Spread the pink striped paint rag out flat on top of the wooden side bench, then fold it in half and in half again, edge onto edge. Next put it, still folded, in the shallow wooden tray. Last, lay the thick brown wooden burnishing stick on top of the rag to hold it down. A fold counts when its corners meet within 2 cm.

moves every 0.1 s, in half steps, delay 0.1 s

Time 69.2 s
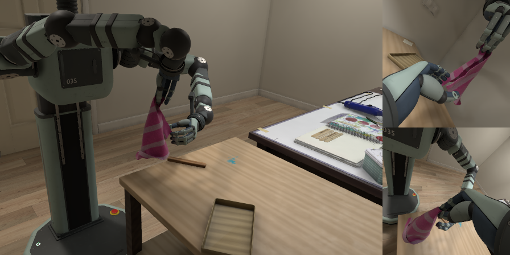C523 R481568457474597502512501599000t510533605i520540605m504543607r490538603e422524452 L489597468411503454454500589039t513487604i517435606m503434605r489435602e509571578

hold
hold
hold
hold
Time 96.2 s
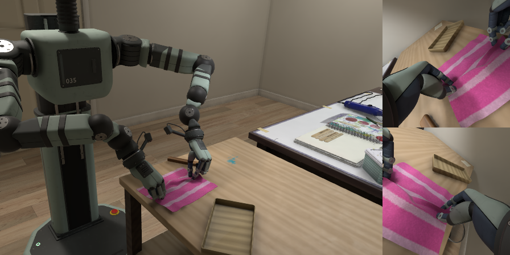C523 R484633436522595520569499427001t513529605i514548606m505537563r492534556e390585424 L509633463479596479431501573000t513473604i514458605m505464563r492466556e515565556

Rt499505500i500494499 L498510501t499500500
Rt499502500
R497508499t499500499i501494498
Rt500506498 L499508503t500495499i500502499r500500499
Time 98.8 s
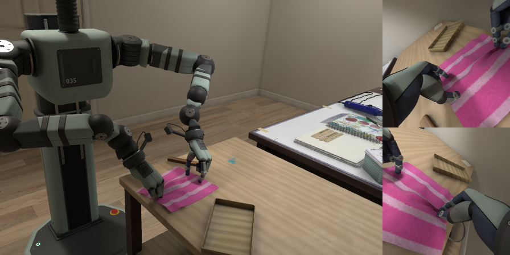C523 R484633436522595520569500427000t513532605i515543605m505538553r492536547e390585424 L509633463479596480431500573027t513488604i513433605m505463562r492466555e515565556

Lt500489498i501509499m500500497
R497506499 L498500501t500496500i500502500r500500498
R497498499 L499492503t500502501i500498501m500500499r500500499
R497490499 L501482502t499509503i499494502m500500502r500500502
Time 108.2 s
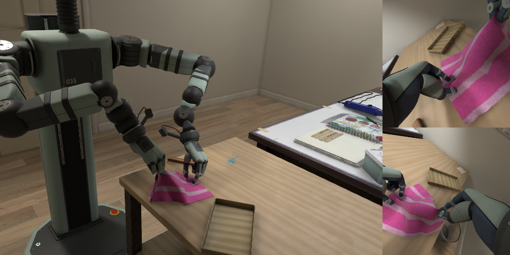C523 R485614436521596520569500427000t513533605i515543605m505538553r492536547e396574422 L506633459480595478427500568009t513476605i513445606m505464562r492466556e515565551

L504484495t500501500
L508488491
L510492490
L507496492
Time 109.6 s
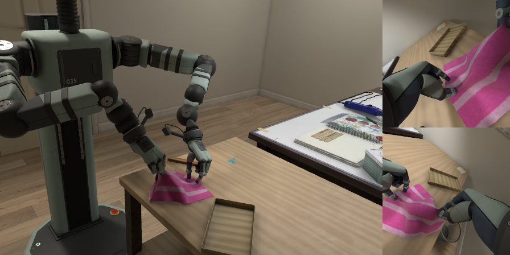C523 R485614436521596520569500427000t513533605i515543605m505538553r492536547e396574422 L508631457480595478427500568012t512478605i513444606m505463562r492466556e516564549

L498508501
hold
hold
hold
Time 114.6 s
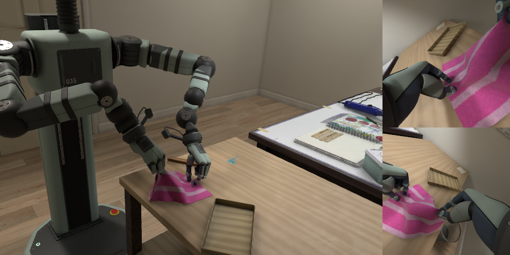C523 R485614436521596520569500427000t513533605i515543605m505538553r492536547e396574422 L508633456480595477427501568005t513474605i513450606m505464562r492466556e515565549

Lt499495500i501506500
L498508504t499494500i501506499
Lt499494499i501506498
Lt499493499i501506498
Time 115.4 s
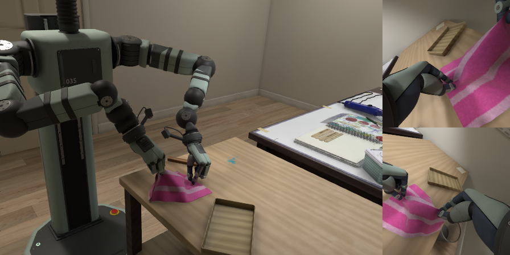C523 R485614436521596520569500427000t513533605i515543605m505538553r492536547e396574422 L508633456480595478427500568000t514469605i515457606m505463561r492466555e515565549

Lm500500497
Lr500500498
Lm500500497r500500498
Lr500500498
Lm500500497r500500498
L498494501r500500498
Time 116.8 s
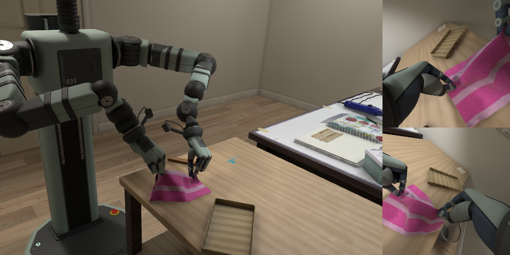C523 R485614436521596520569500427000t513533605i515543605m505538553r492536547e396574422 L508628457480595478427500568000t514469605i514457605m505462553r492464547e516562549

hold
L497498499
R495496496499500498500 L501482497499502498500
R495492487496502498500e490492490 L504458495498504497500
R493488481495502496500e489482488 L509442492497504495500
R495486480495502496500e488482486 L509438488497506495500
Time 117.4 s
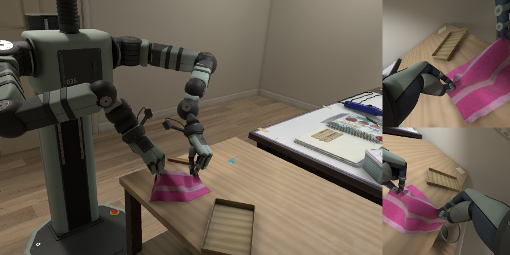C523 R484614436522596520569499427000t513533605i515543605m505538553r492536547e395573421 L509626456480596478427501569000t514469605i514457605m505462553r492464547e516560550

R495486471494504494500e484488488 L510446481495508496500
R499486462493504492500 L508456470494508494500
R501488453494504494500 L507466461493506492500
R502490448494504494500 L503476457493508492500
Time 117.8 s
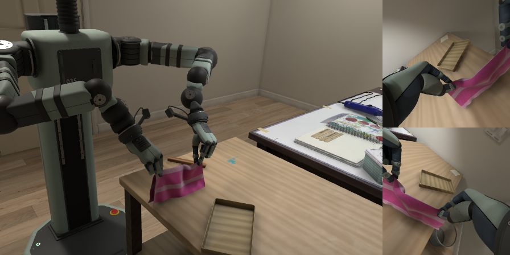C523 R484611429526595514566493426000t513533605i515543605m505538553r492536547e392570419 L512613452483595475431507572000t514469605i514457605m505462553r492464547e516556549

R503490450494504494500 L503484457494506494500
R503490454493502495500 L503486461494506494500
R504492470495502496500 L503490473495504496500
R499496487
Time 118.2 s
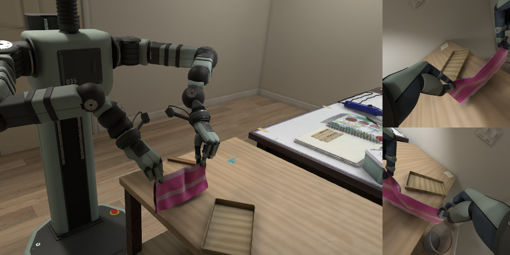C523 R486609418530595510564487425000t513533605i515543605m505538553r492536547e389568417 L513609443486595472435513575000t514469605i514457605m505462553r492464547e516555543

R498498501499500498500
R498498504
hold
hold
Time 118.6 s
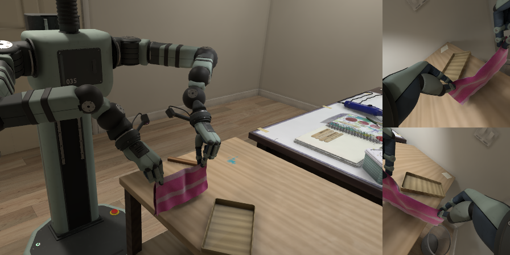C523 R486609416531595508564486424000t513533605i515543605m505538553r492536547e388568416 L513609441487595471436514575000t514469605i514457605m505462553r492464547e516555542

hold
hold
hold
hold
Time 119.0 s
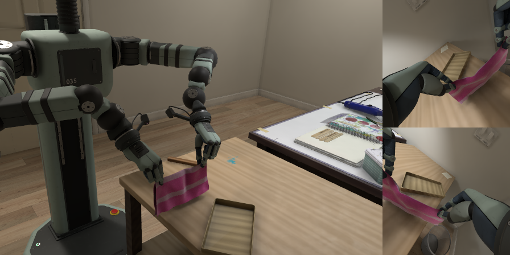C523 R486609416531595509564486424000t513533605i515543605m505538553r492536547e388568416 L513609441487595471436514575000t514469605i514457605m505462553r492464547e516555542

hold
hold
hold
hold
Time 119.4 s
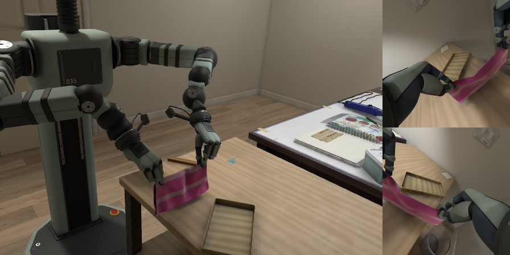C523 R486609416531595509564486424000t513533605i515543605m505538553r492536547e388568416 L513609441487595471436514575000t514469605i514457605m505462553r492464547e516555542

hold
R495500503 L496500505
R486512515496500498500 L489512518495500496500e502520520
R475526528492500493500e477528500 L481524534492500493500
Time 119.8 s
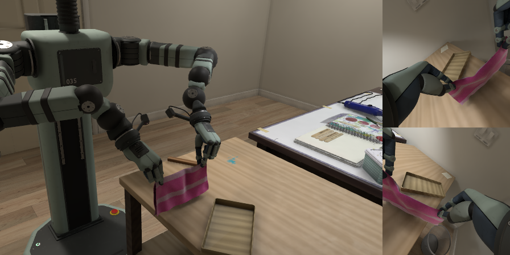C523 R486609416531595509564486424000t513533605i515543605m505538553r492536547e388568416 L513609442487595471436514575000t514469605i514457605m505462553r492464547e516555542

R468532540488500491500e467538498 L473532546488500491500
R462536543488500491500 L469536546488500491500
R462538543490500490500 L465540543488500491500
R466538541489500488500 L464538542489502488500
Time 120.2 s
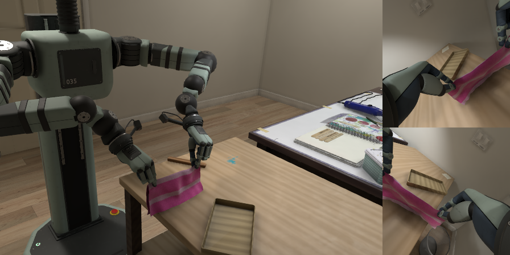C523 R480615423536593501563476426000t513532605i515543605m505538553r492536547e381575416 L508615449492593464437523574000t514469605i514457605m505462553r492464547e516561552

R466538541487500489500 L464540542489502488500
R464538542487500489500 L464540542488500491500
R466534541490500490500 L465536539488500491500
R469532539491500489500e544444496 L468532537488500491500
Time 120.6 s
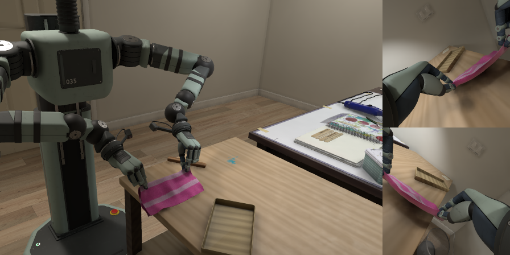C523 R473624432543590493561465429000t513532605i515543605m505538553r492536547e376575415 L501624458499590456440534572000t514469605i514457605m505462553r492464547e514568561

R470530536491500489500e576434507 L471530533490500490500
R470528531491500492500e603426526 L472528532491500492500
R477520520494502494500 L479518524493500495500
R488508507 L491506512
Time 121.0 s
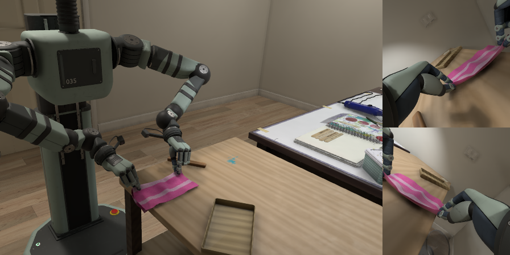C523 R467630439549586487559456432000t513532605i515543605m505538553r492536547e390561416 L495631465504586450442543569000t514469605i514457605m505462553r492464547e512576565

hold
R495502499500500500500
hold
hold
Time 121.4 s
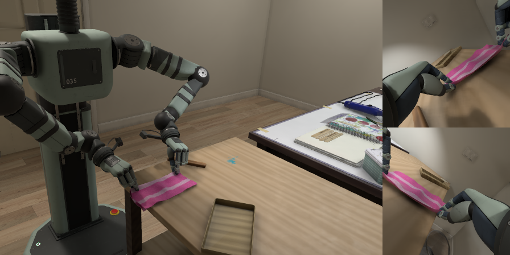C523 R466631440550585486557455431000t513532605i515543605m505538553r492536547e396558419 L494632466505585448443545568000t514469605i514457605m505462553r492464547e511578565

hold
hold
R497500502 L498500501
hold
hold
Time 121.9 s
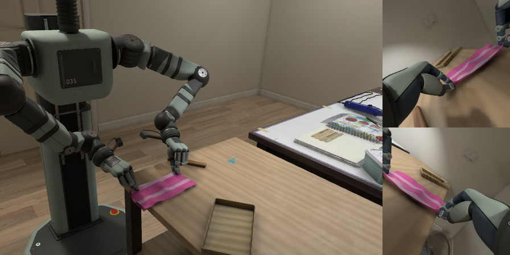C523 R466632440550585486558455432000t513532605i515543605m505538553r492536547e396558419 L495632466505585448442545568000t514469605i514457605m505462553r492464547e511578565

L498498501
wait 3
Rt501513495i502489495m500500502r500500501 Lt500487495i502512495m500500501r500501501
Rt500500498i499503499m500499506r500499504 Lt499499498i500498499m500500505r500502505
Rt499490500i497513500 Lt499509500i499487500m500502507r500501506
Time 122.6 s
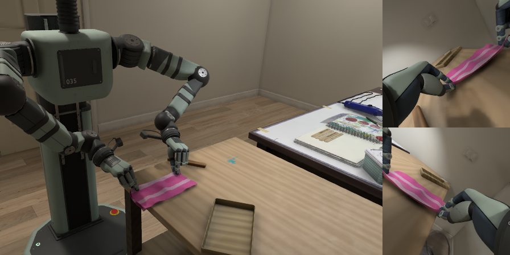C523 R466632440550585486558455432000t514532605i516543606m505538554r492536548e396558419 L495632466505585448442545568000t514469605i514457605m505462554r492464548e511578565

Rt499488500i497515500m500500505r500498506 Lt499511500i499485500m500501507r500500506
Rt500488501i498513500m500500504r500499505 Lt499511500i499486500m500500505r500501504
Rt500495500i499506500m500499503 Lt499505500i499494500m500500502
Ri500501500m500500502 Lt500504500m500500501
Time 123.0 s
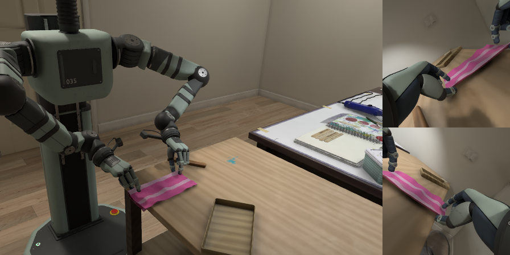C523 R466632440550585486557455432014t513521605i513558605m505537561r492534554e396558419 L495631466505585448442545568012t513477604i513442605m505463562r492466555e511578565

Rm500500501 L498500501
Lt499504501
Lt499504501
Re491518496 Lt499504501
Re484532496
Re476544495 Lt499505501
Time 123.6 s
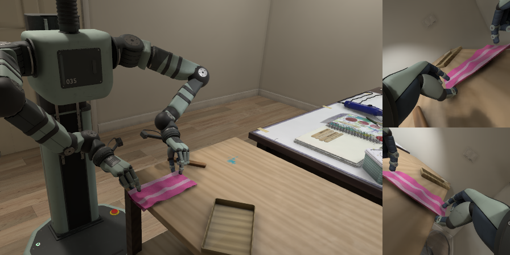C523 R466632440550585486558455432014t513521604i513558605m505536562r492534555e396559419 L495631466505585448442545568013t513478604i512442605m506464562r492466555e511578565

Re477544497
Re476548498
Re472552500
Re466556501
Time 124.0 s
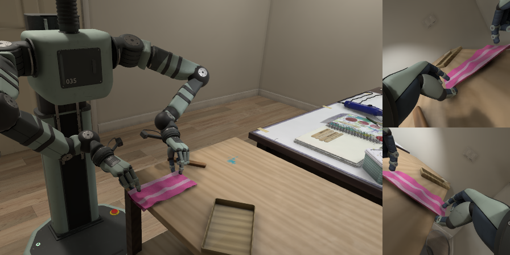C523 R466632440550586486558455432014t513521604i513558605m505536562r492534555e391568418 L495631466505585448442545568013t513478604i512442605m506464562r492466555e511577565

Re464558505 Lt499505500
Re459562510 Lt499506500
Re457564513
Re457562518
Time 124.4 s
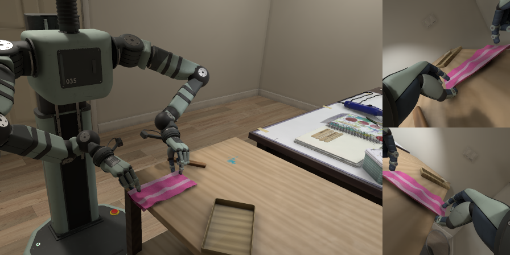C523 R466632440550586486558455432014t513521604i513558605m505536562r492534555e384580419 L495631466505585448442545568014t513479604i512442605m506464562r492466555e511577565

Re457562522 Lt499505501
R497498502e461558525 L497502502
R485498511e480542521 L490500515
R472496519e496520514 L482498529
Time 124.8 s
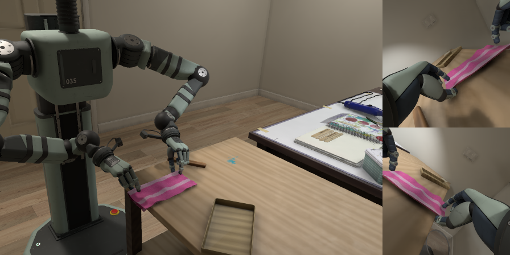C523 R466632440550586486558455432014t513521604i513558605m505536562r492534555e375593423 L495631466505585448442545568014t513479604i512442605m506464562r492466555e511578565

R466490517496492498500 L480490533503500501500t499505501
R467482507494484497500 L484478528506502503500
R473472493492476498500 L494466517508506507500t499500500
R477466481489470497500 L502456511510508510500t500497500
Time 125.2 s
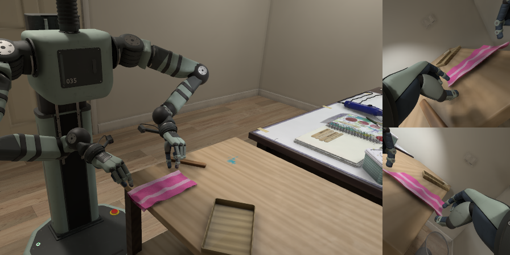C523 R460629443552584488562453438014t513521604i513558605m505536562r492534555e371593423 L491629473503587451443542570018t512484605i512442605m506464562r492466555e511576569

R480468477489468497500 L507454508513508511500t501496499
R481474476491466496500 L512456509515506510500
R486482476492466493500 L518464511514506508500
R490492476493466492500 L521472509511508507500
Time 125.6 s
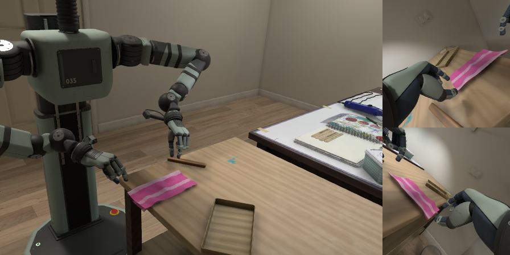C523 R456623437557582493573446458014t513521604i513558605m505536562r492534555e357578414 L493619474494591459444531577014t512480604i512442605m506464562r492466555e512563576

R494498478496466489500 L519480505509508504500
R497502479497468483500 L520484502507508500500
R497504483498470480500e481502504 L519488501506510499500
R498504485498470480500 L522488501504510500500
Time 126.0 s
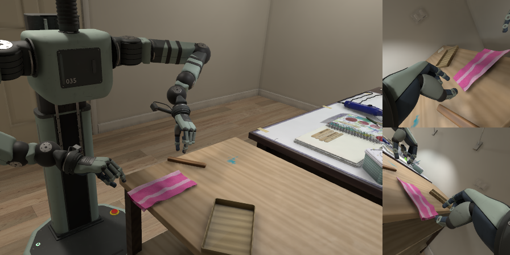C523 R456623433565576505575438478014t513521604i513558605m505536562r492534555e349571413 L498616476490593465448525582014t513479604i512442605m506464562r492466555e512557578

R499506482498470480500 L523488500504510500500
R500508484498468480500 L523490500506510499500
R502510483500468479500 L526490501506508499500
R502510480500470479500 L526490501504508500500
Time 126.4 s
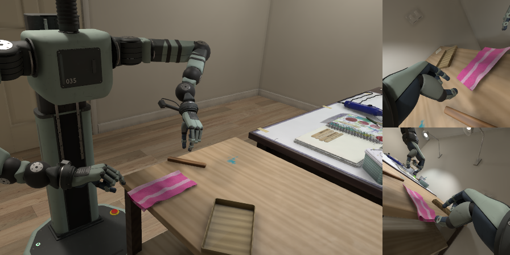C523 R456624430572567520569427495014t513521604i513558605m505536562r492534555e348572413 L503614476488595470454522586014t513479604i512442605m506464562r492466555e511555579

R503510482498470480500 L526490501504508500500
R503512482498470480500 L526490501504510500500
R503512482498470480500 L528492500504510500500
R503512482498468480500 L527492498506508499500
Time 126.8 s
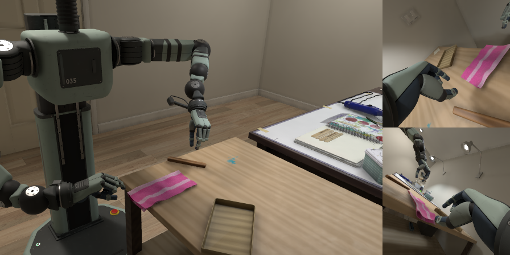C523 R457626426575556535557418510014t513521604i513558605m505536562r492534555e355578414 L509612476486596474460519590014t513479604i512442605m506464562r492466555e511553579

R504512484498468480500 L527490498506508499500
R506512483498470480500e536542523 L525490499503510498500e504502491
R505512481496470481500e572578556 L526490501503510498500e502504492
R502512480498472480500e597572568 L524490502504508500500
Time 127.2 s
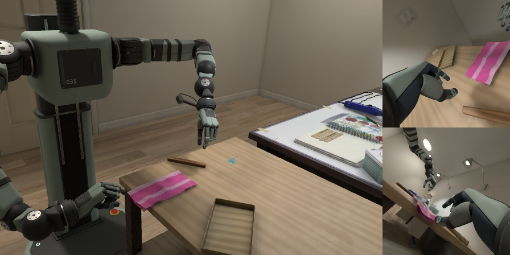C523 R459628422572547551542412523014t513521604i513558605m505536562r492534555e364590420 L515610476486597478466516593014t513479604i512442605m506464562r492466555e512553578

R498514492498482489500e577546553 L516494500
Re531518521
R497498502
hold
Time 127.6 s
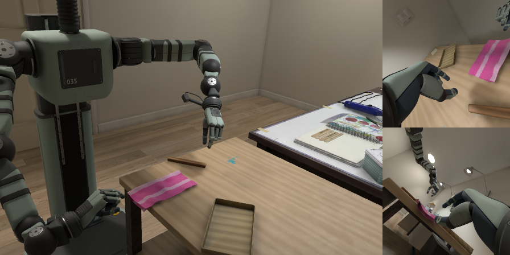C523 R459630420569543558533410528014t513521604i513558605m505536562r492534555e378600429 L518610476485597480469514594014t513479604i512442605m506464562r492466555e512553577

hold
hold
R500496500
R500496500
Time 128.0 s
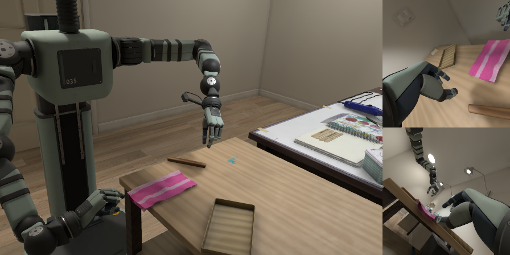C523 R459630421569543558533410528014t513521604i513558605m505536562r492534555e378600429 L518609476485597480468514594014t513479604i512442605m506464562r492466555e512553577

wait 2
Ri500501500
Rt500494501i500508501m500501505r500499504
Rt500483501i501519501m499508525r500499518
Rt500474500i502525499m498530540r498519541
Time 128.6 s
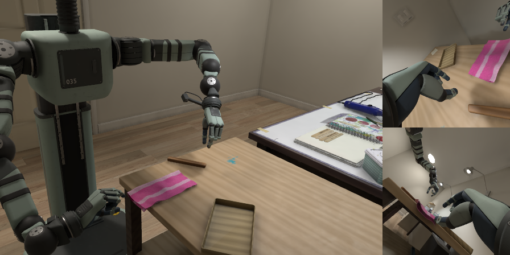C523 R459630420569543558533410528020t513518605i513563606m505537565r492533558e378600429 L518609476485597480468514594014t513479604i512442605m506464562r492466555e512553577

Rt500475498i502520498m498549535r497549542
Ri502512498m499544518r498551527
Ri503506499m500524503r500537507
Rm500510499r501517498
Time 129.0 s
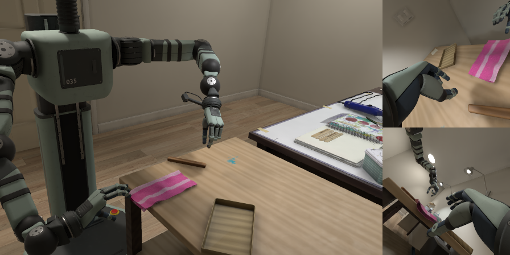C523 R459630420569543558533410528081t512491604i515588605m503583606r489578604e378600429 L518609476485597480468514594014t513479604i512442605m506464562r492466555e512553577

Rr500508498
R500498504t500502501i501495501m500497500r500499499 L491504496500496504500t500504500i500496500
R506500510t500506501i500492501m500492500r500493500 L478518483498488513500t500508500i500493500
R510500517t500509501i500490500m500489500r500490500 L468530472496480521500t500511500i500490500
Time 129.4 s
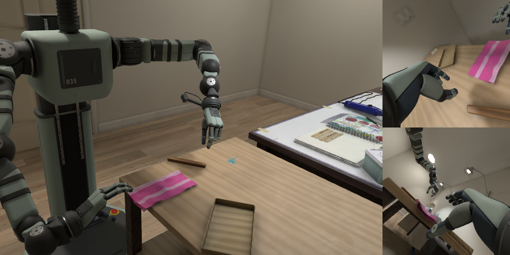C523 R459630421569543558533410528081t512490603i518587605m503588605r489588602e378600429 L518610475484597480467514593015t513480604i512441605m506464562r492466555e512553577

R514500520t500511501i500490500m500489500r500489500 L465536467496476525500i500492500
R514500520i500490500m500489500r500489500 L464536465497474527500
R512500521t500506499i500494500m500495500r500494500 L462538467497474527500
R511502519t500504498i500495500m500495500r500495500 L463538468494474526500
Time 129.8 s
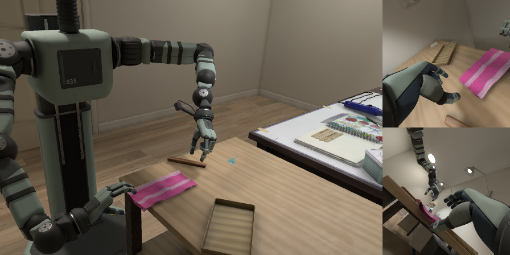C523 R463630425569543558533410528057t513503606i518573605m503572605r490573602e379600429 L509618467469591474448507585031t512491604i512431605m506464562r492466555e514556571

R513502518t500507499i500497500m500497500r500496500 L468536472495478524500
R513502518t500502500i500496500m500497500r500497500 L475532480497484518500
R516502519i500499500m500499500r500499500 L480528486
R514504517t500502500 L488524491
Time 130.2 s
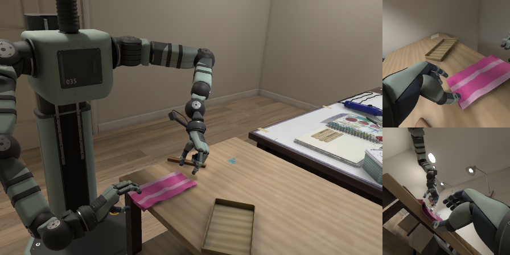C523 R466631428569543558533410528049t512508604i518568605m503569605r490569602e381600430 L503625462459585466436500577031t513491604i512430605m506464562r492466555e515560564

R514506517t500507500i500497500m500498500 L490524494
R514508517t500501500i501500500m500499500 L491524496
R516508516t500501500i500499500 L491524496
R512504514t500499500i500502500m500501500 L494518497
